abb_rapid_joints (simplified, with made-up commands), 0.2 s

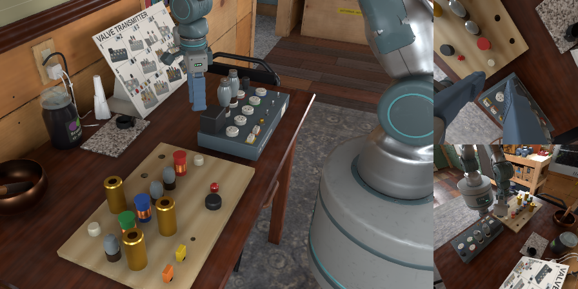R joints -2 29 108 -1 43 132, 549 15 191, 0 -1 -100, 77 -64 1, 39. Torso joints 184. Camera -32 693 696, 48 -64 -59, -80 -60 0
MoveAbsJ [-2.0,29.3,108.0,-1.1,42.6,132.5], v10, fine, tool0;
g_MoveTo 39.4;
Set_torso [183.5];

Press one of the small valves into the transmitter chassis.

MoveAbsJ [-9.1,29.2,109.6,-0.1,41.0,128.9], v400, fine, tool0;
